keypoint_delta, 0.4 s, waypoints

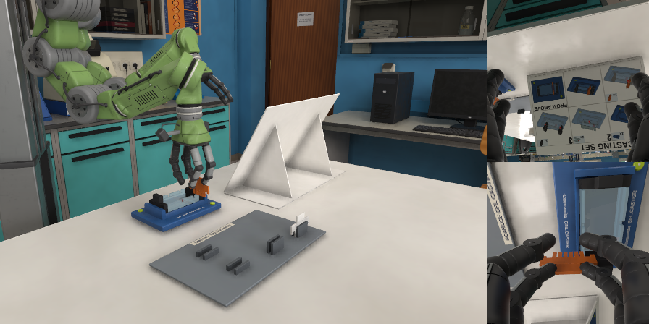R -124 296 882, 1 100 0, -73 1 69, 24, tips 19 -20 147, 18 20 147, -18 21 147, -18 -20 147. L -118 167 1349, 37 85 -38, 78 -6 62, 126, tips 18 74 147, 18 -74 147, -18 -74 147, -18 74 147. Base. Camera 1297, 0 28 96, 100 0 0

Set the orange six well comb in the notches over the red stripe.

R475503523502499500494499504t500500500i500500500m500488497r500511497 L500500500 B500500500
